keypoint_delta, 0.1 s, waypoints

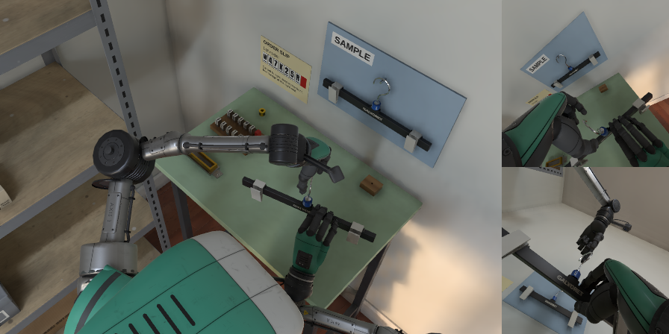R 160 974 618, 45 -3 89, -7 -100 0, 18, tips 15 21 124, 20 55 126, 4 54 126, -13 53 122, -28 49 109. L 134 864 635, 0 100 -2, -60 -2 -80, 34, tips 15 -13 125, 15 -80 126, 7 -44 74, -10 -40 66, -21 -39 59. Base. Camera 1144, 0 79 61, 100 0 0

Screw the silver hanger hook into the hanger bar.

R502501499497486501499514502t502529491i499483493m500494497r500497499l501499500 L501500498528501497473500509t500497500i500503500m500500500r500500500l500500500 B500500500
